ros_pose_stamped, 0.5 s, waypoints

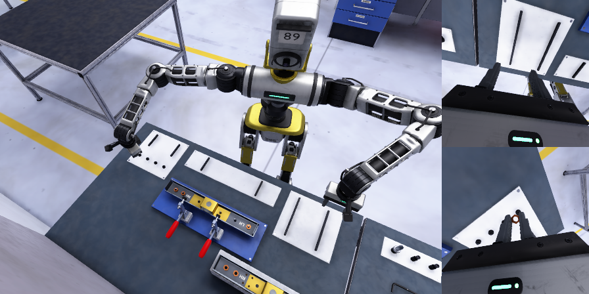R 322 -615 73, -15 -19 -97, -56 -80 24, 16. L 434 261 173, 0 0 -100, -25 -97 0, 61. Base. Camera 855 -2 1067, -54 -18 -82, -25 97 -5
right_pose: {position: {x: 0.3224, y: -0.6152, z: 0.0727}, orientation: {x: 0.947, y: -0.299, z: -0.042, w: 0.113}}
right_gripper: {position: 0.0164}
left_pose: {position: {x: 0.4340, y: 0.2612, z: 0.1728}, orientation: {x: -0.992, y: 0.125, z: 0.001, w: 0.002}}
left_gripper: {position: 0.0608}
base: {forward: 0.0000, left: 0.0000, turn_left: 0.000}

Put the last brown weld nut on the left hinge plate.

right_pose: {position: {x: 0.3655, y: -0.4626, z: 0.1022}, orientation: {x: 0.963, y: -0.249, z: 0.033, w: 0.092}}
right_gripper: {position: 0.0106}
left_pose: {position: {x: 0.4342, y: 0.2612, z: 0.1728}, orientation: {x: -0.992, y: 0.125, z: 0.001, w: 0.002}}
base: {forward: -0.0001, left: 0.0000, turn_left: 0.000}
